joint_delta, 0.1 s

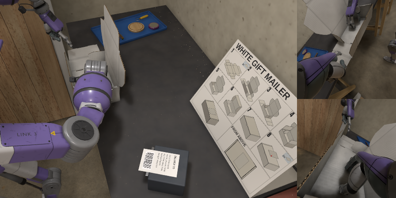R joints 81 -9 -88 75 66 -53 -8, 341 271 837, -7 0 -100, -1 100 0, 51, tips 15 13 124, 21 79 125, 4 79 124, -12 81 122. L joints 110 126 -106 105 100 -58 -48, 159 564 902, -32 14 -94, -88 33 35, 0, tips 27 -84 87, 26 -143 96, 5 -40 64, -10 -38 59. Torso joints 449. Base. Camera 437 -520 1615, 11 67 -74, 99 -16 0

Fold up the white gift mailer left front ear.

R487503495486503513482499t501502500i500500501m500502501r500500500 L461544502551471496505500t500500500i500500500m500500500r500501501 B500500500
